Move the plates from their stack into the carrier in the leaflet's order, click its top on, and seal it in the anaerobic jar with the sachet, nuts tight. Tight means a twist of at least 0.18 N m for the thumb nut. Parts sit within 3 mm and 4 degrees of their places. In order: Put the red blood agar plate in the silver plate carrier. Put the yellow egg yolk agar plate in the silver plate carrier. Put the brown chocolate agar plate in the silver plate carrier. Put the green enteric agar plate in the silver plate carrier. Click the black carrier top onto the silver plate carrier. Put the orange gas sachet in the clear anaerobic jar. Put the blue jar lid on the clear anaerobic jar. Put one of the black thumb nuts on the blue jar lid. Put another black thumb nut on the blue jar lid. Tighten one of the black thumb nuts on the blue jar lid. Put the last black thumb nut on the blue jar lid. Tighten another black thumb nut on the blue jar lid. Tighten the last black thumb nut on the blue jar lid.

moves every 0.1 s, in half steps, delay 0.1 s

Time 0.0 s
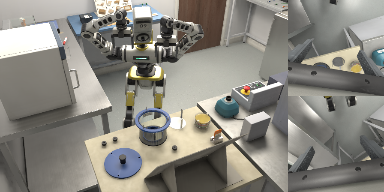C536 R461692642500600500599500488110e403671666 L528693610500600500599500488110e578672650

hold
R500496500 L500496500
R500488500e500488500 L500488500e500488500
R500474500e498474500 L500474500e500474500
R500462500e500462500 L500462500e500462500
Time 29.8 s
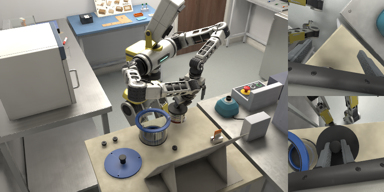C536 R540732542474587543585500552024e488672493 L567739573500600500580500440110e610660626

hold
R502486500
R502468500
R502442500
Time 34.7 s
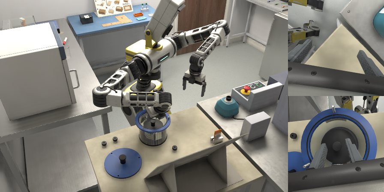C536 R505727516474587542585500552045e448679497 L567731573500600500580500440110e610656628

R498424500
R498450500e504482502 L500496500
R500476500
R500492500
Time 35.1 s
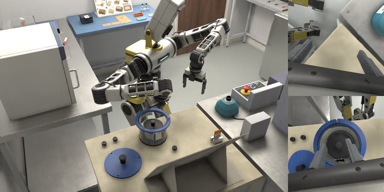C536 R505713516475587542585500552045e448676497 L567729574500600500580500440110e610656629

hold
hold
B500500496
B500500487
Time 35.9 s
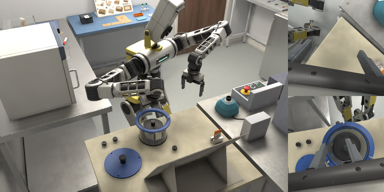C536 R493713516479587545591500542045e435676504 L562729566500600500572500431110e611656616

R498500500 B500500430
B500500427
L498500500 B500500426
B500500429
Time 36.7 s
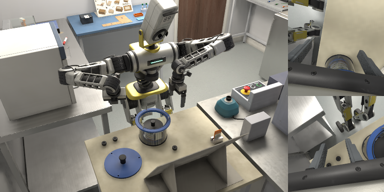C536 R455713527499587550600500503045e397676539 L538729547500600500540500409110e602656574

R502500500 B500500480
hold
R502500498 L502500500
hold
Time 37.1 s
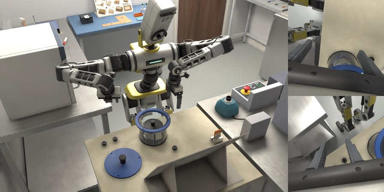C536 R453713529500587550600500500045e394676542 L536729546500600500537500407110e601656571

hold
hold
R503508484496502500525 L511500493500492500460
R507520465492504499500 L524502484500480500460
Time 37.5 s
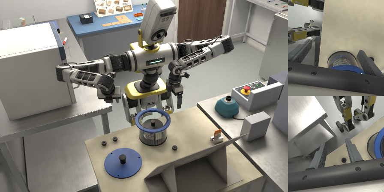C536 R453713528501587549600500499050e395675542 L536729545500600500539500408104e602656571

R516534437486506501500 L545506468500462500464
R524546414478508502500 L563508454500446500500
R525552400474510502500 L575506445500436500500
R522554396474510502500e533488467 L580504441500432500500e524504522
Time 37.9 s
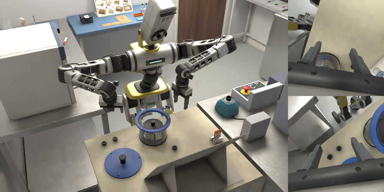C536 R457722511502593536600500494070e400674536 L549730536500600500570500428068e607658575

R522556394472510501500e537488465 L580506439500430500500e517502516
R522554394470510503500e540494463 L580506437500428500500
R524556394472510503500e542500464 L582508439500428498500
R524556394472510503500 L582506441500430498500
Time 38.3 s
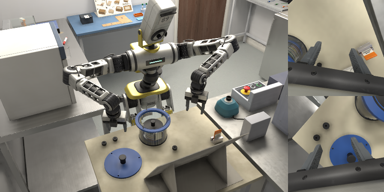C536 R462734488502598517599500486070e409672528 L567732523500600500597500474068e611660578

R524554396474510504500 L582506441500430500500
R521552404476510504500 L582506441500430500500
R514546437482506502500 L578508443498434498500
R505538472 L567514450498444498500e490512483
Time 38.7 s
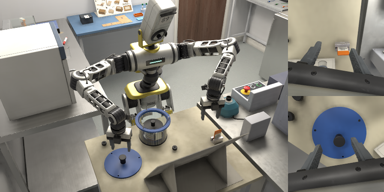C536 R467745470500600502598500480070e419675521 L584733511500600501597500526068e611663576

R501522492496502500500 L541518468498464500500
L517522486500484500500
L504516496
hold
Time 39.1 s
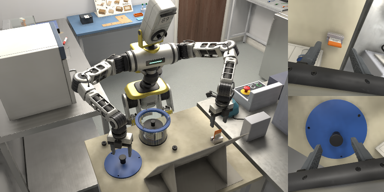C536 R467748469500600500598500480070e419677520 L590737507500600501591500542068e610666574

hold
R500512500 L498510498
R500526500 L498522498
R500544500e507510495 L498536498
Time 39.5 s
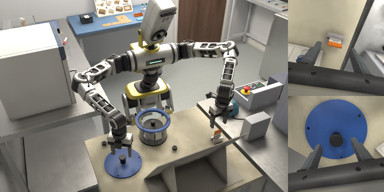C536 R467751469500600500598500480070e419678520 L590739506500600500591500542068e610667573

R500552500 L498542498
R502544500 L498536498
R502532500 L498526500
R502516500 L498514500
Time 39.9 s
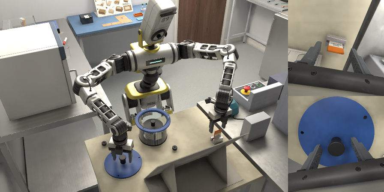C536 R467760469500600500598500480070e421681518 L589747506500600500591500542068e610670572

hold
hold
R500500500500500500460 L500498500498500500471
hold
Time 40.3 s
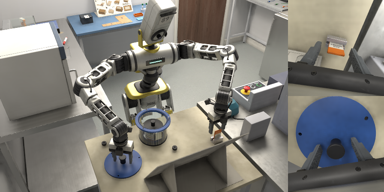C536 R467761469500600500598500480064e421681518 L589747506500600500591500541059e610671572

L502500500500500500500
hold
R500498500 L500498500
R500486500 L498490500500500500497
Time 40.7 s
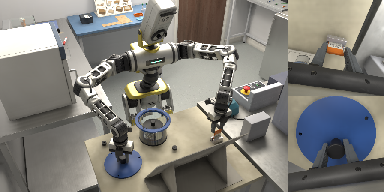C536 R467761469500600500598500480035e421681518 L590747506500600500591500541041e610671572

R500470500500500500490 L498476500
R500446500 L498458500
R500432502 L500446500e495472508
R502440502 L500452500
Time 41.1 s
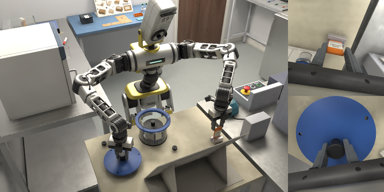C536 R467751469500600500598500480035e419677520 L589739506500600500591500542041e610667573

R500458502 L500468502
R500480500 L500486500
L500494500
hold
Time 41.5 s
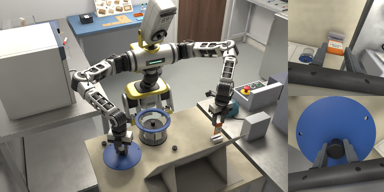C536 R467746469500600500598500480035e419676520 L589735506500600500591500541041e609665574

hold
L488494499
L472486499
L446474499
L424462497
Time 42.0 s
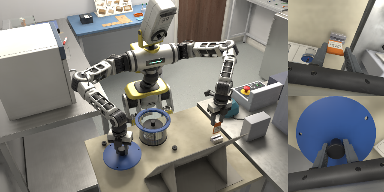C536 R467746469500600500598500480035e419676520 L585733506500600500591500542041e607663572

L410452496e456468478
L406448495e450464477
L406450497e448470479
L406454499500502500500e448476479
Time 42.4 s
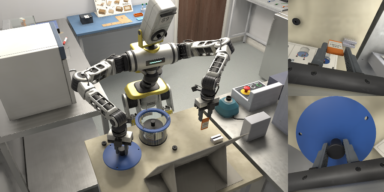C536 R467746469500600500598500480035e419676520 L566722505500600500591500541041e597656568

L404458499e442478479
R500496500 L400460499e436480478
L398468497e432488476
L398476493e428494475
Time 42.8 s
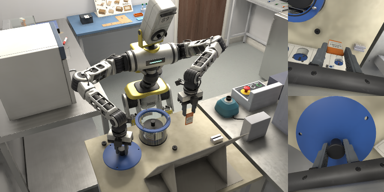C536 R467746469500600500598500480035e419675520 L545714504500600500591500541041e583652563

L396488494e424500477
L396496496e420506479
L400500497e421510483
L410504498e429512485
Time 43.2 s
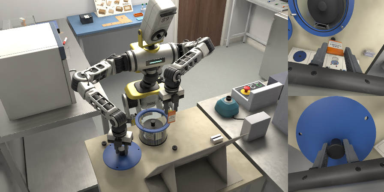C536 R467746469500600500598500480035e419676520 L522711503500600500591500541041e566653558

L442514499e453514490
L472522499e480512494
L492518499e496508498
hold
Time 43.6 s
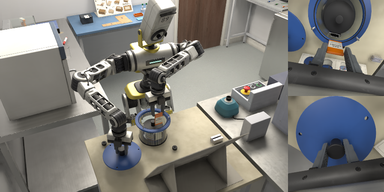C536 R467746469500600500598500480035e419675520 L511714502500600500591500541041e559656556

hold
hold
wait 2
L503514506491500505500
L505530514483500510500
